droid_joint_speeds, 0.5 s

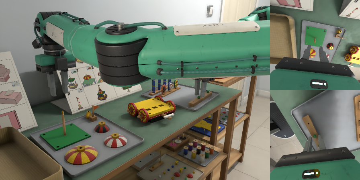R joints 90 47 -109 113 -98 72 -6, 519 -215 44, 0 1 -100, 95 -30 0, 22. L joints 85 34 -76 54 80 -96 8, 769 357 170, 0 0 -100, -19 -98 0, 30. Torso joints 633. Base. Camera 130 815 436, 56 -76 -33, -81 -59 0

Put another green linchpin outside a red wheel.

[-0.03, -0.01, -0.01, -0.01, -0.02, -0.02, 0.00, 1.00, 0.00, 0.00, 0.00, 0.00, 0.00, 0.00, 0.00, 0.73, 0.000, 0.000, 0.000, 0.000]
